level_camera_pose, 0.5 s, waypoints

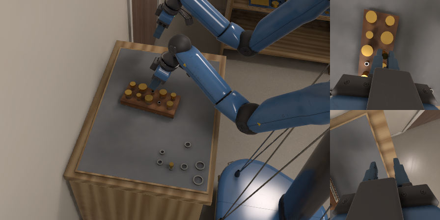R 12 957 1182, -32 94 10, 31 0 95, 40. L -3 978 908, -35 93 11, 31 0 95, 15. Base. Camera 1070, 3 78 63, 100 -4 0
R503739546468594510531500595040 L499744477465593511531500595015 B500500500

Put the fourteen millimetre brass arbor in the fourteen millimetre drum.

L500746477467594513531498595009
